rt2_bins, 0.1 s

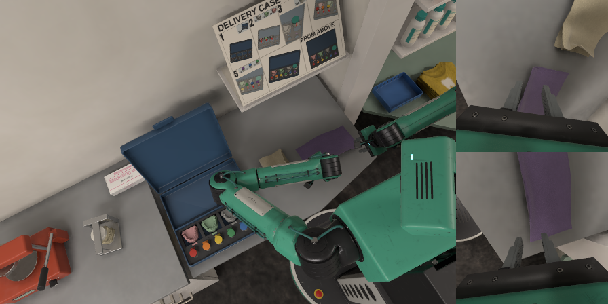R 372 -177 60, 31 13 -94, 95 0 31, 34. L 375 22 64, 34 -8 -94, 93 16 33, 37. Base. Camera 55 383 1365, 39 -5 -92, -43 -89 -14

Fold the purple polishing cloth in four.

0 130 120 132 129 136 128 164 130 128 131 127 135 138 161 128 128 128
